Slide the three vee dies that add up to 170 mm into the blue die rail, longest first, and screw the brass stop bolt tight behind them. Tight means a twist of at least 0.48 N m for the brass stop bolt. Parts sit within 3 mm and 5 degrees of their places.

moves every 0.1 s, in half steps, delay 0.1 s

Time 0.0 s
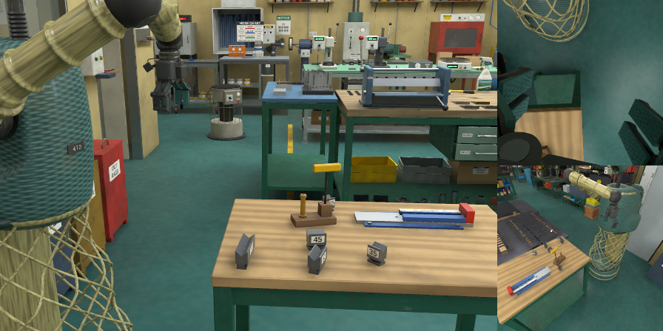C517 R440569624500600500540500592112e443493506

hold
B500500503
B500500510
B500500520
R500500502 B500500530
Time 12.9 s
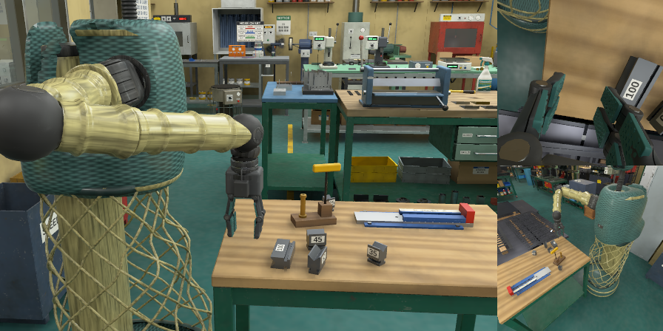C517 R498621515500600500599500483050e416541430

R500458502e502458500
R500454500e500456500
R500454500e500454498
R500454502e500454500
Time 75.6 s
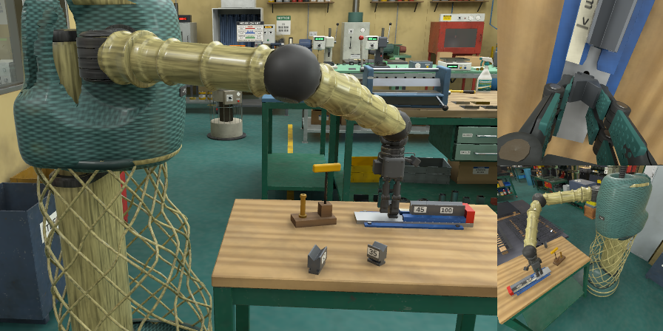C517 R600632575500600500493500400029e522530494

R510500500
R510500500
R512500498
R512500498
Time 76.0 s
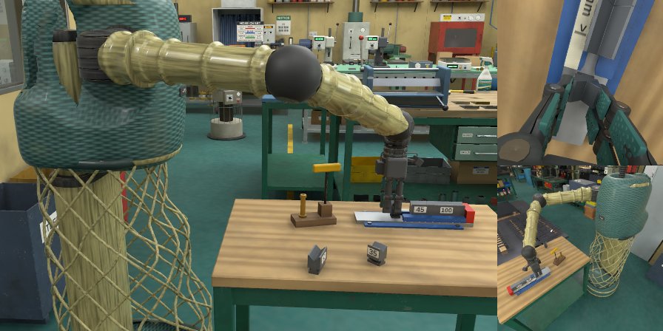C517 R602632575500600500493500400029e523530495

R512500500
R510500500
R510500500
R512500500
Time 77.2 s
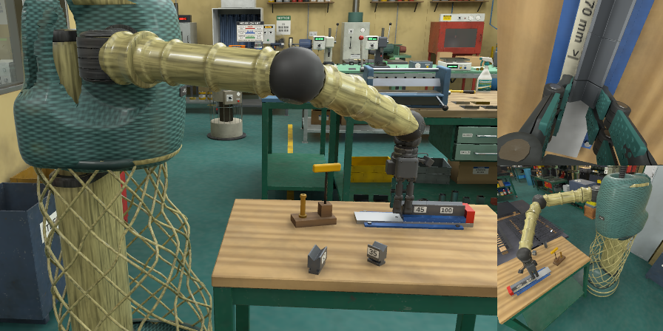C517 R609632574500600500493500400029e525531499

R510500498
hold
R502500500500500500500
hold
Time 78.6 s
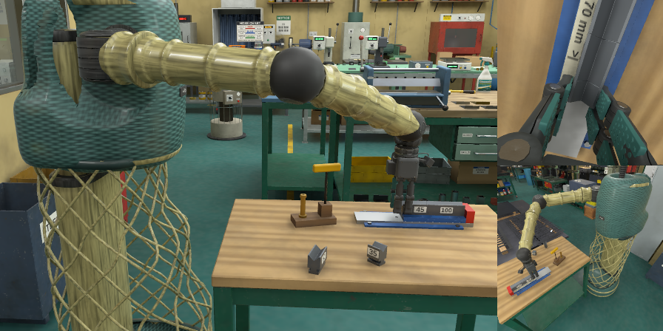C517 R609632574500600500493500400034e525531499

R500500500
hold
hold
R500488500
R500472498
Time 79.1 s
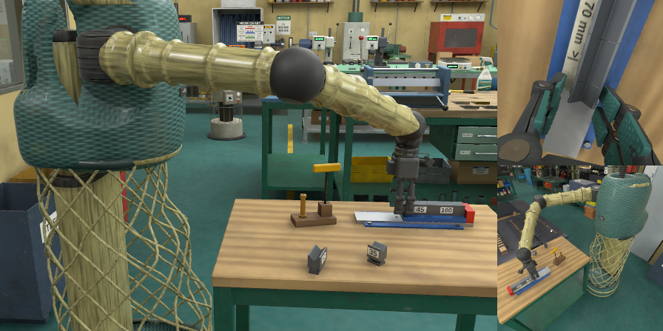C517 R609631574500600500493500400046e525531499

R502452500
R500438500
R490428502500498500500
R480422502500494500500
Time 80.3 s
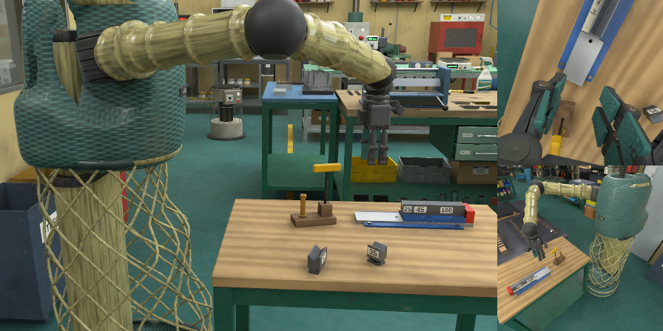C517 R584594574501600500509499400046e513508483

R407480495500488502500e465486458
R407486493500488502500e463492454
R409494493e463496458
R411502491e464500462
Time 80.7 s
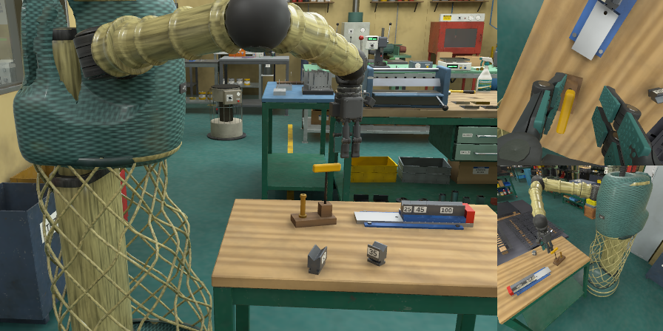C517 R564590572501600500517500402046e505503473

R413508490e464502462
R415518490e470510469
R427528492
R444532494
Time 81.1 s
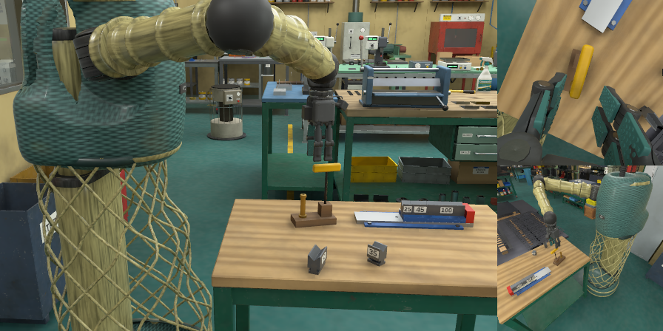C517 R546592570501600500517500402046e497504466

R461528497
R473520499
R485510499
hold
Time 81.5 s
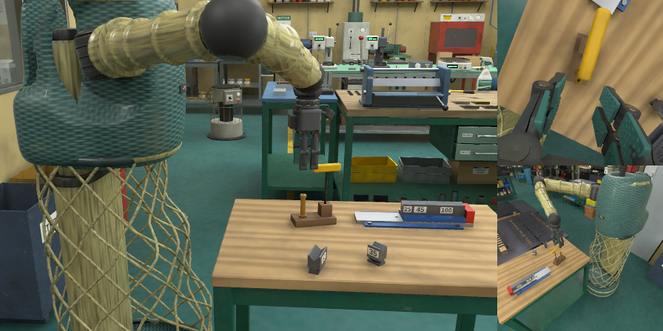C517 R538597570500600500517500402046e495506463

hold
hold
R500502502
R498508502
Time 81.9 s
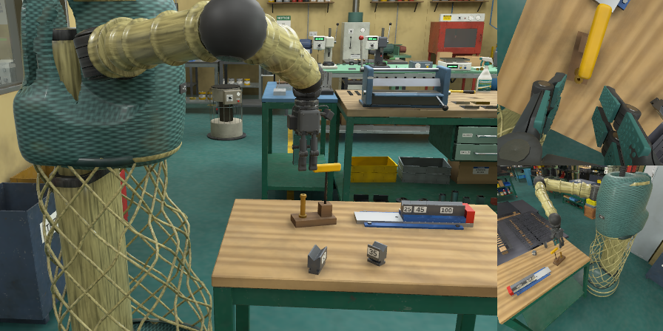C517 R538598569500600500517500401046e494507463

R498512502
R500512502500498500500
R500512502
R500512502
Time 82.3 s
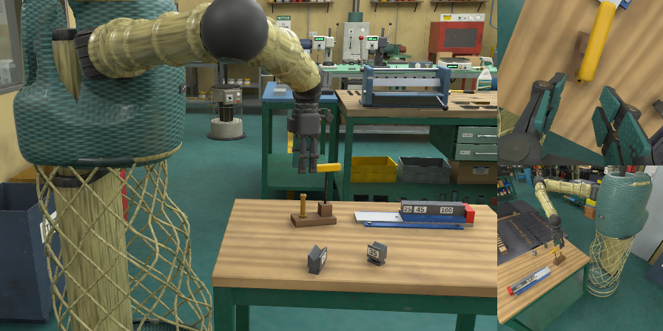C517 R538600570500600500518500402046e495508463

R500510502
R500510502
R498510502
R499510504
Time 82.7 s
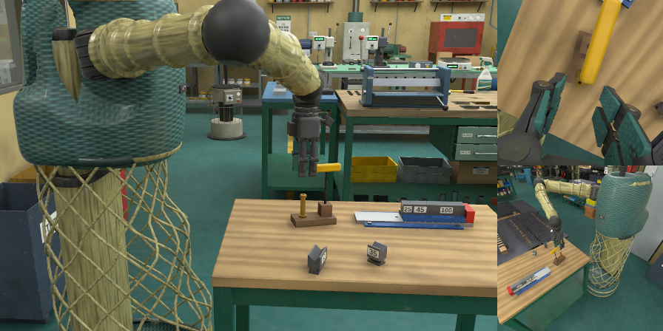C517 R538602570500600500518500402046e496509463

R501510504
R500510502500500500492
R500510502
R498512502
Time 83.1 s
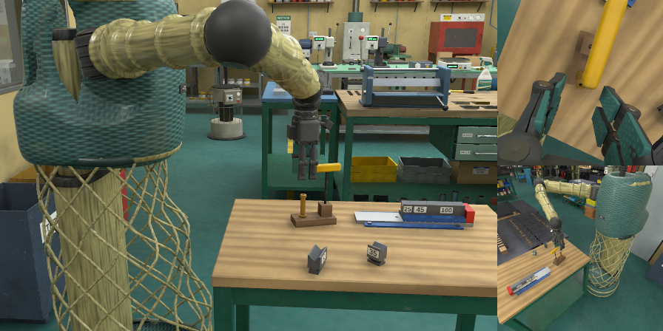C517 R538605571500600500518500402042e496510464

R498512502
R498512502
R498512502
R498512500
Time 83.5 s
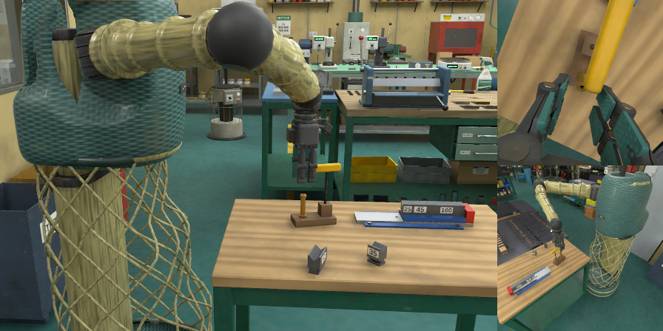C517 R538607571500600500518500402038e497511465

R500512500
R500512500e500514498
R500512502
R500512502
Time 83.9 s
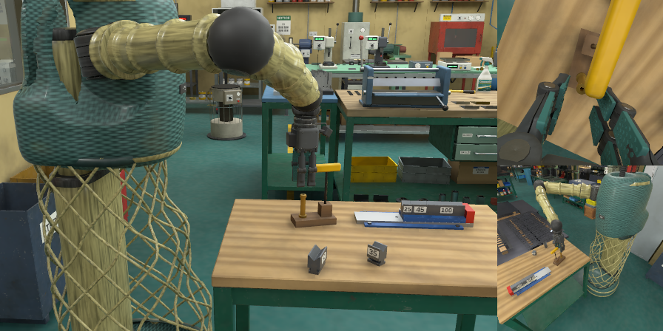C517 R538610571500600500518500402038e498513465

R500512502
R498512500
R498510500
R500510500
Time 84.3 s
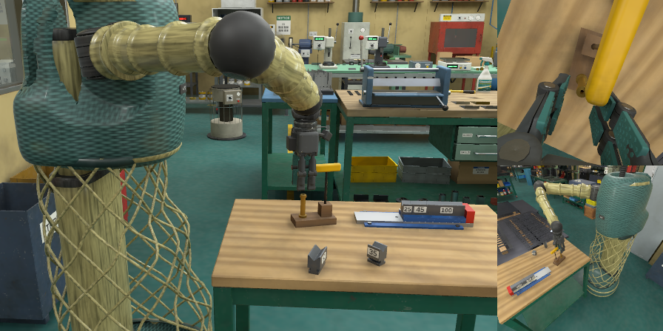C517 R538613571500600500518500402038e498515465

R500510502
R498510502
R498510502
R500512500
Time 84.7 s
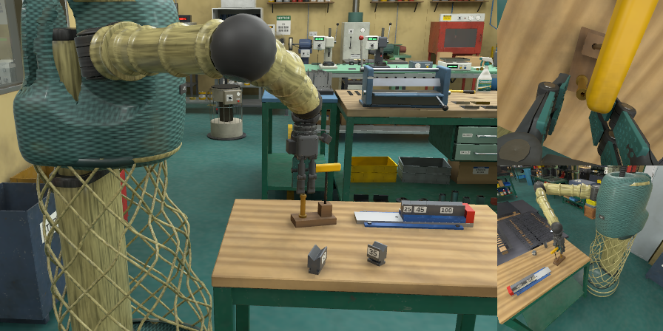C517 R538615571500600500518500402038e498516465

R500512500
R500512500
R500512500
R500512500
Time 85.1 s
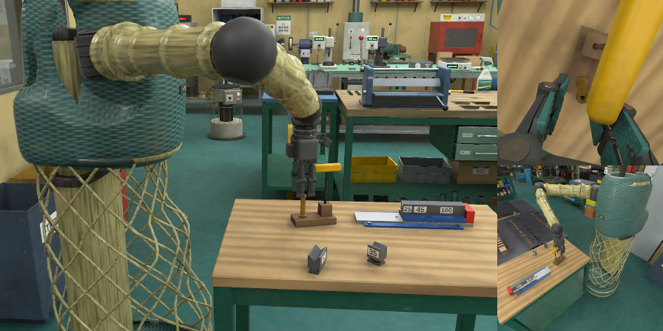C517 R538618571500600500518500402038e499517466

R500512500
R498512500
R498512500
R500510500
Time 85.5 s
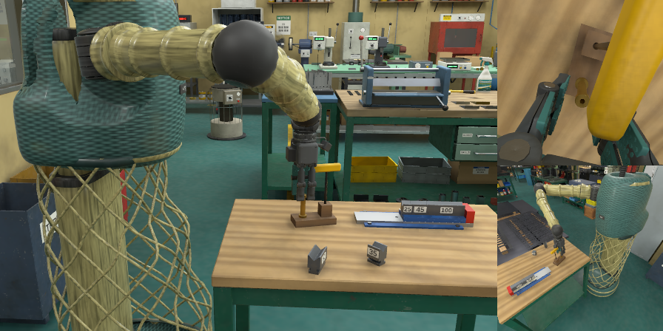C517 R538620571500600500518500402038e499518466

R502508500
hold
hold
hold
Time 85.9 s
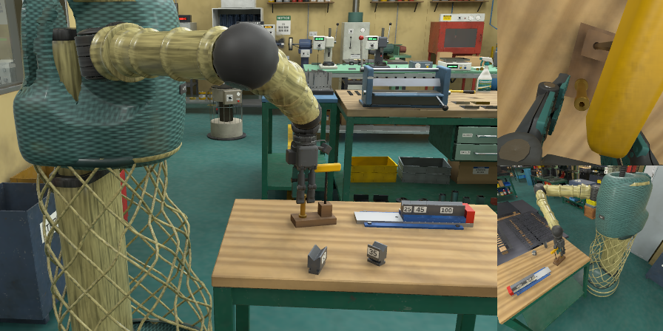C517 R538622571500600500518500402038e500519466

hold
R500500500500500500494
R502500498500500500486
hold
R500498500
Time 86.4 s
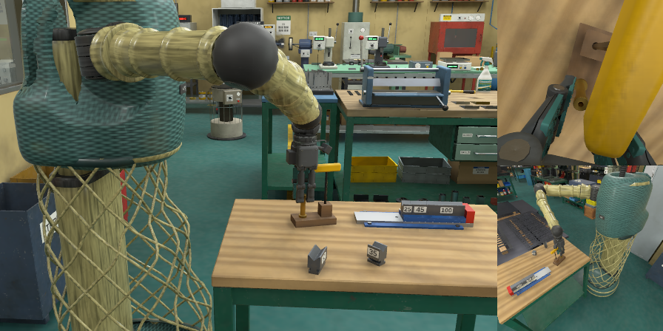C517 R538622570500600500518500402024e499519466

hold
R500498500500500500476
R500500500
hold
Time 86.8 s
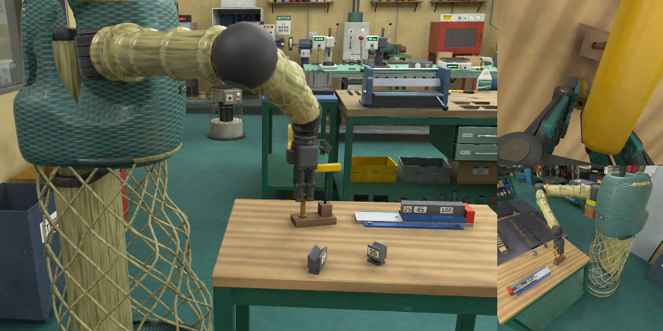C517 R538622570500600500518500402014e499519466

hold
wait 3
R500498502
R500494502
R500490502
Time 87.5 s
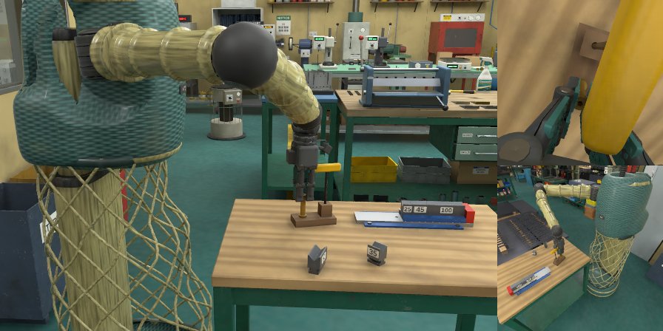C517 R538622570500600500518500402013e499519466

R498488500
R498486500
R498486500
R500486500
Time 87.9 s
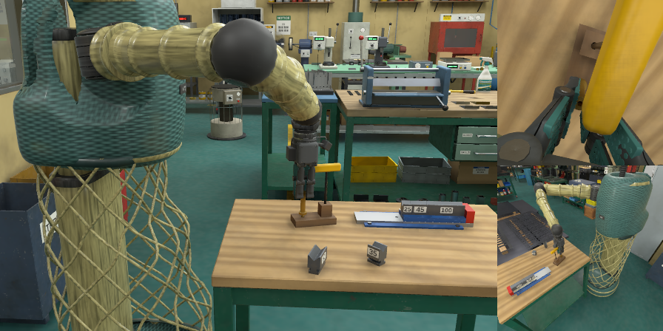C517 R538619570500600500518500402013e499518465

R500488500e495498493
R500488500e498500498
R500490500e497496496
R500492502e500500502
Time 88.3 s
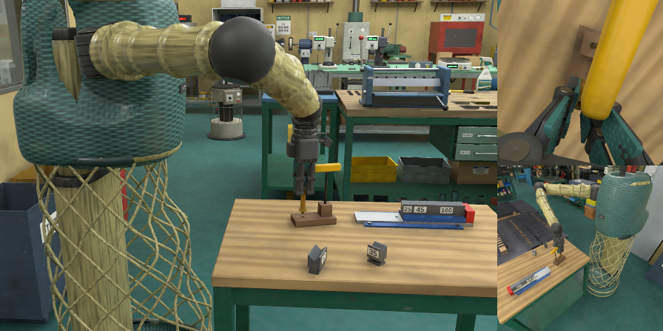C517 R538617570500600500518500402013e498517465

R500492502e500498502
hold
hold
hold
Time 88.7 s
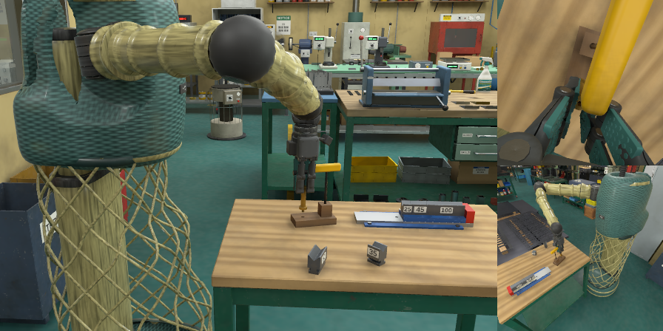C517 R538615570500600500518500402013e498516465

R494498499
R489498496
R486496492
R487494486
R494496479
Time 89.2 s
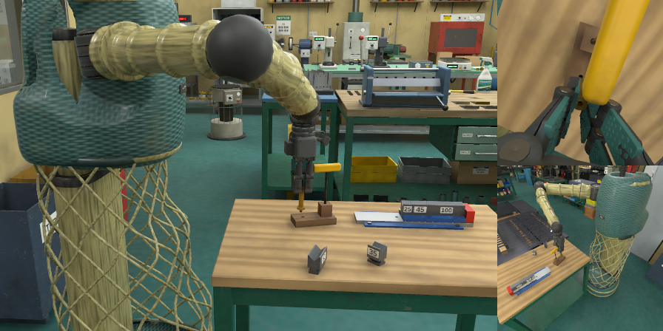C517 R536615569500600500518500402013e497516463

R501498471
R506498466
R507498464500498500500
R508498466500488500500
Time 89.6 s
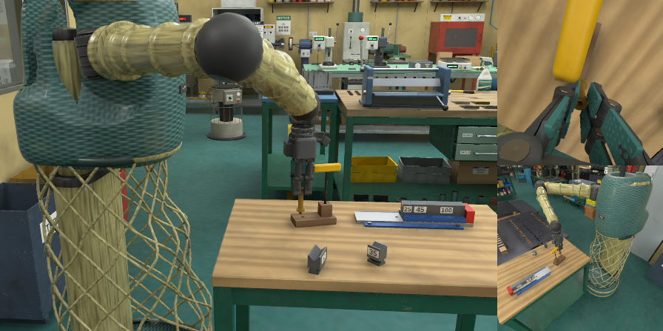C517 R536615563500600500518500402013e492515459

R512496467498476498500
R519496472498466498500
R526496479500462500500e490498492
R530498488500462500500e500504500
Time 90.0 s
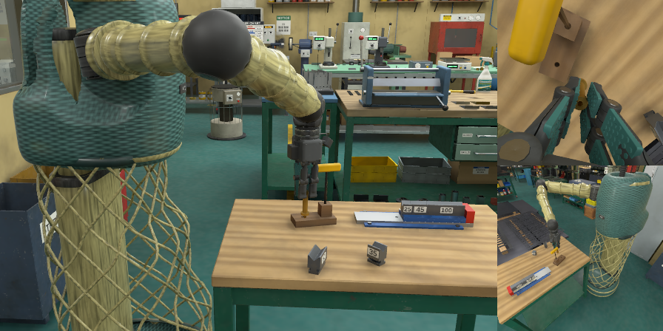C517 R539614556501600500534500406013e488514456

R531500494500462500500
R535498501500462500500
R538496505500462500500
R536498509500460498500
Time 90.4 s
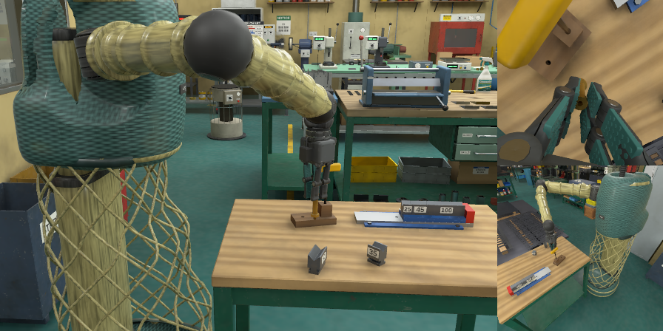C517 R546614554500600500559500419013e489514457

R536498509500460498500
R534498508500462500500
R534498508500462500500
R534498508500462498500e517504515
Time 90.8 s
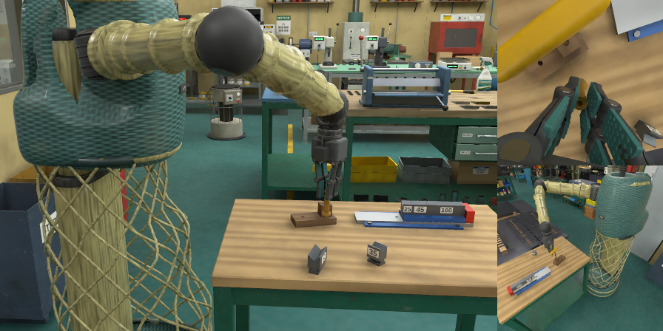C517 R553614556500600500580500440013e493513461

R536498507500462498500
R534500510500460500500
R534498510500460500500
R534498510500462500500
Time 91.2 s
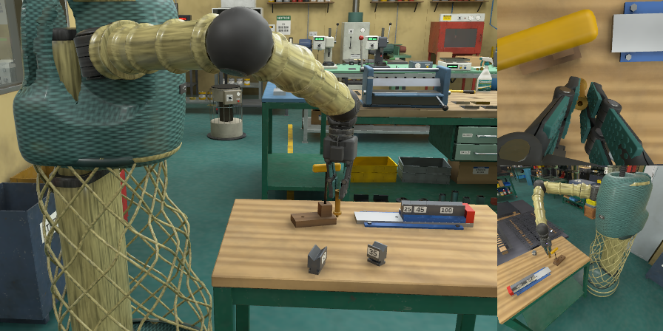C517 R561614557500600500594500466013e498513465

R535498512500462498500
R535500512500462498500
R535500512500462500500
R533500514500462500500e520508521
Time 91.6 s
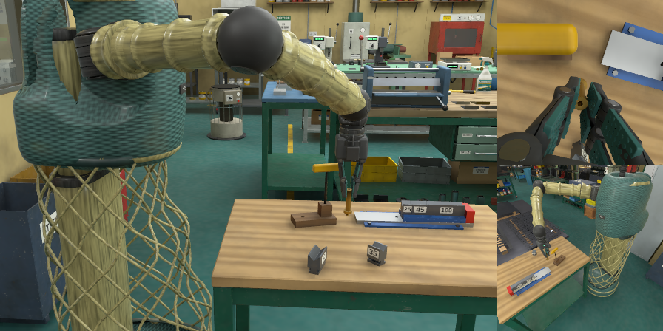C517 R569614559501600500600499494013e502513469

R533500512500462500500e518512517
R533500514500460498500
R533498514500460498500
R532498516500462498500
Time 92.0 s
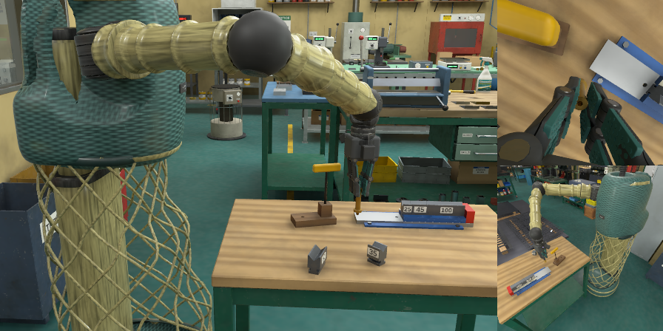C517 R576614562500600500597500523013e506514473

R530498519500462500500
R532500516500462500500
R531500514500462500500
R531500514500462498500
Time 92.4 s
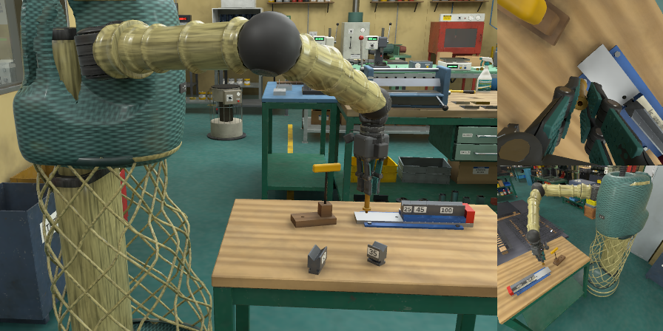C517 R583614565500600500587500550013e511515478

R532498516500460498500
R532498518500460500500
R532500518500462500500
R532502516500462500500
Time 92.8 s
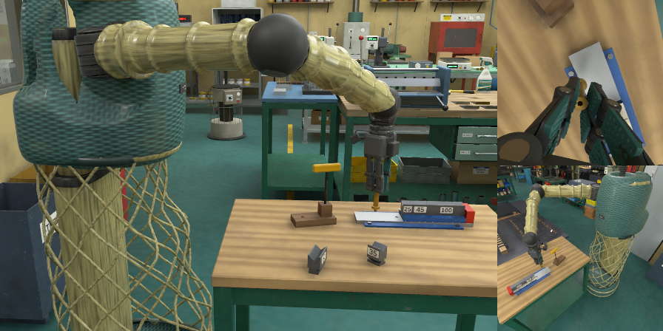C517 R590614568500600500568500573013e515516484

R530502517500462498500e517514523
R532500518500462498500
R532500518500462498500
R532502516500460500500
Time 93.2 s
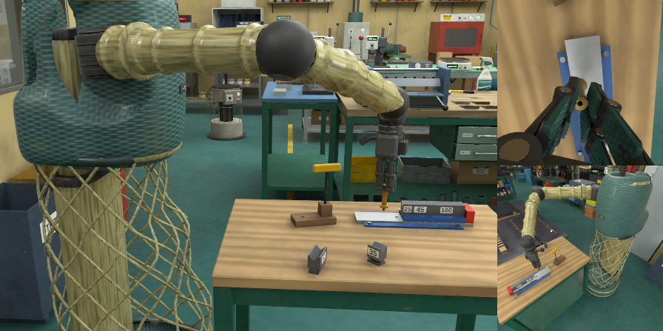C517 R597615572500600500545500589013e519518489

R529508511500462500500
R525512505500468498500
R519512502500472498500
R513510502500478498500
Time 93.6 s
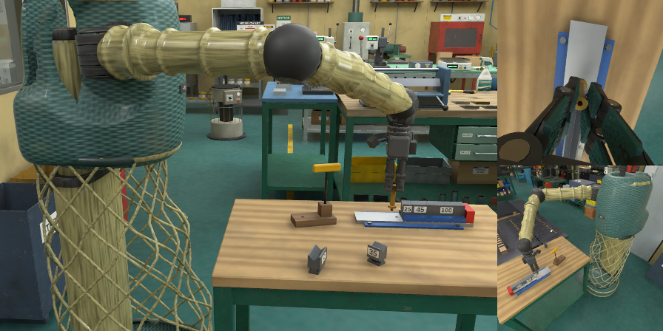C517 R603617574500600500519500598013e522520494

R511506502500486500500
R506502501500494500500
R502500500
hold
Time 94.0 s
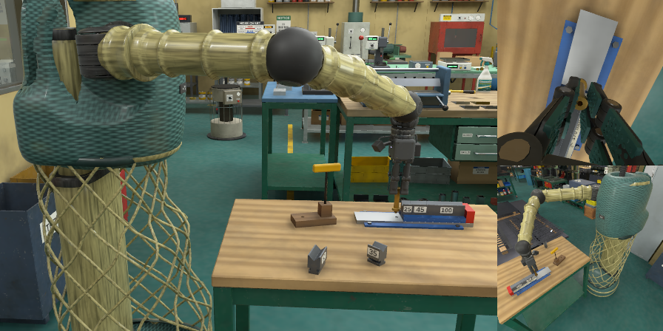C517 R606618574500600500508500600013e523522496

hold
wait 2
R500500502
hold
R500502500
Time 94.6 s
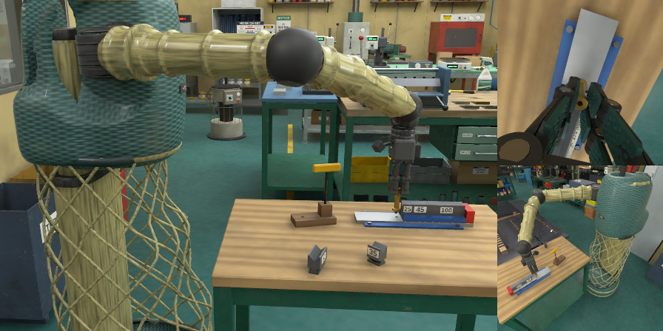C517 R606619574500600500508500600013e523522496

R502504500
R502504500
R502504500
R502504500
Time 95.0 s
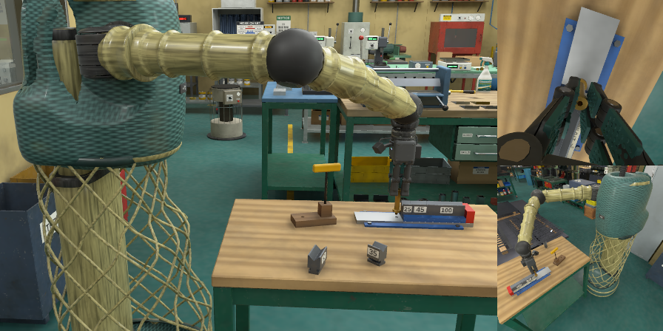C517 R606620574500600500508500600013e523522496

R500504500
R498504500
R498504500
R500504502
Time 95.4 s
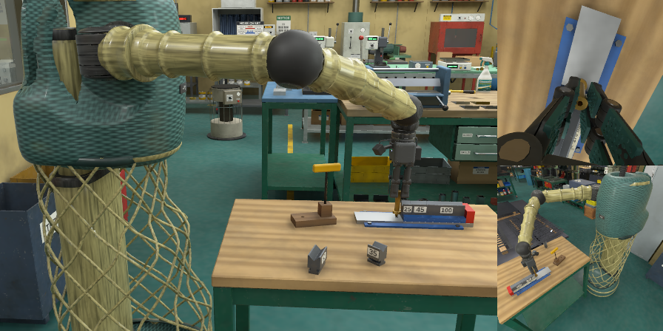C517 R606621574500600500508500600013e523523496

R500504502
R500504502
R500504500500498500500
R500498500500500500500
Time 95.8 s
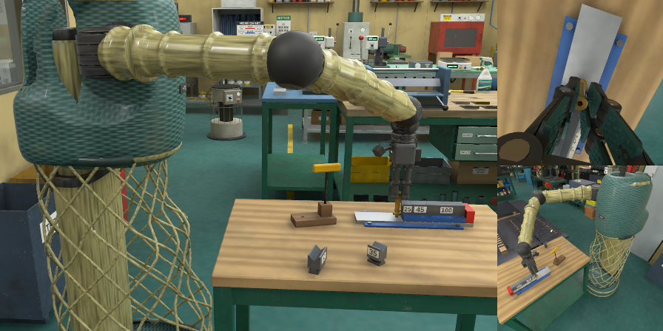C517 R606622574501600500508500600013e523523496

hold
R498494502500500500500
R498498502
hold
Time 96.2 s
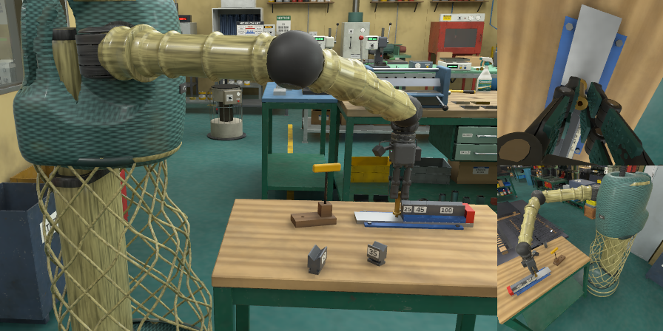C517 R606621574501600500507500600013e523523496

hold
R500500500
R500502500
R500504500
R502504500
